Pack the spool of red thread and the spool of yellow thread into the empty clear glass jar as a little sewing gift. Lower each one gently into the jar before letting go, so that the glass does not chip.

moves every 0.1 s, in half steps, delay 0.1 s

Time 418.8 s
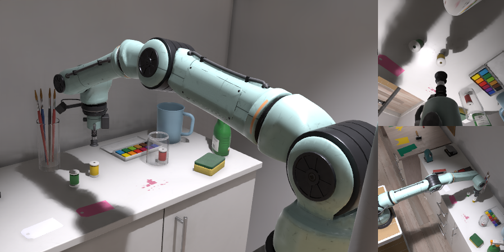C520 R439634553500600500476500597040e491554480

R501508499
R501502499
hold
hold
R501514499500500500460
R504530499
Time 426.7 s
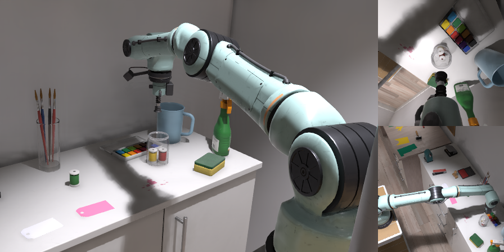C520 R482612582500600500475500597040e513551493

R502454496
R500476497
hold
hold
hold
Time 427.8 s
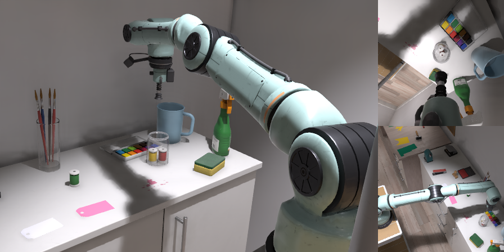C520 R482604582500600500475500597040e513548493

done
